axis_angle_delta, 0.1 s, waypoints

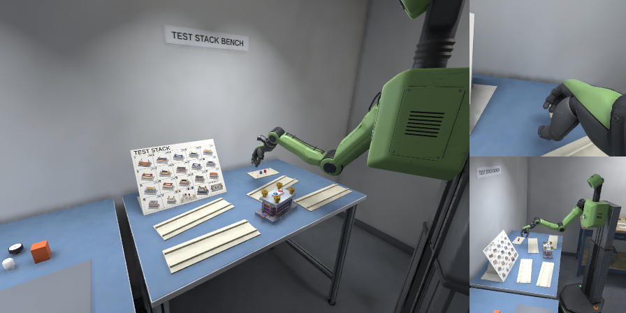R 643 -317 137, 23 20 -95, 66 -75 0, 36, tips 15 21 124, 24 72 125, 6 73 125, -10 41 65. Base. Camera 146 689 559, 50 -80 -32, -85 -53 1

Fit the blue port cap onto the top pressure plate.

position: -0.1 0.1 0.2; rotation: 0.41 -0.88 0.24 0.9; gripper: 3.7; thumb: 0.0 0.0 0.1; index: 0.0 0.0 0.0; middle: 0.0 0.0 0.0; ring: 0.0 0.0 -0.1
base: 2.6 0.0 -1.0
